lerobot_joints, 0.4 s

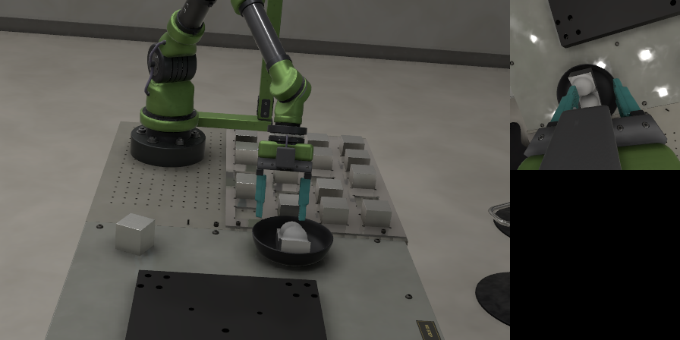R joints -29 32 3 96 -33 41 40, 465 227 87, 36 -1 -93, -7 -100 -2, 64. Camera 1815 90 733, -92 6 -39, 3 100 8
{"j1.pos": -28.5, "j2.pos": 31.9, "j3.pos": 2.8, "j4.pos": 96.3, "j5.pos": -32.9, "j6.pos": 41.2, "j7.pos": 40.5, "grip.pos": 69}

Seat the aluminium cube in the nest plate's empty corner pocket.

{"j1.pos": -12.0, "j2.pos": 28.4, "j3.pos": 7.5, "j4.pos": 99.3, "j5.pos": -26.0, "j6.pos": 47.9, "j7.pos": 26.7, "grip.pos": 69}
